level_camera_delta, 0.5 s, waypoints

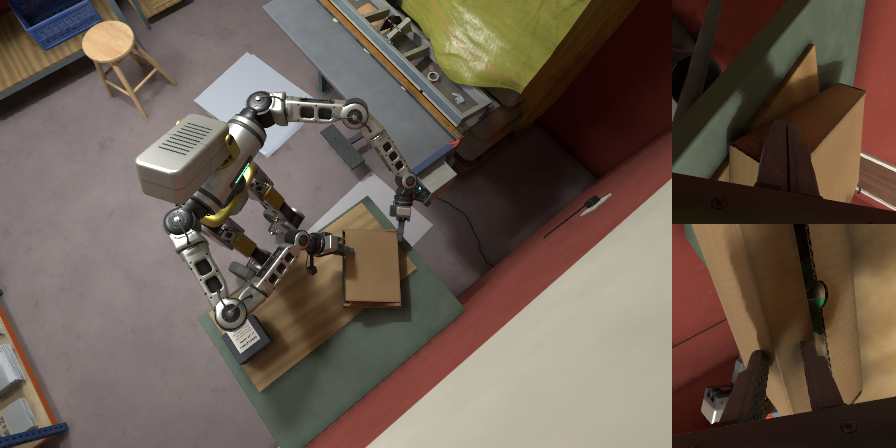R 33 1289 344, 74 68 -1, -68 74 0, 29. L 227 1349 413, -6 55 -83, -9 -84 -54, 0. Base. Camera 2233, 0 95 33, 100 0 0

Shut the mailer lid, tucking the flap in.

R501509500500500496499 L498501499500501500505 B500500500
